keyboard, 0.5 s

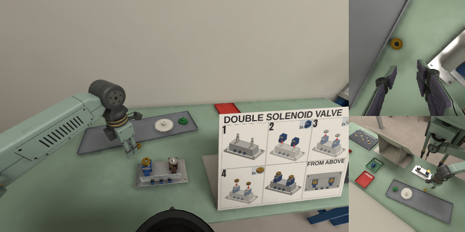R -181 418 297, 0 100 0, 74 0 -67, 40. Base. Camera 475, 0 64 77, 100 0 0

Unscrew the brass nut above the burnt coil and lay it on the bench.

> d6 f2 w21 e47
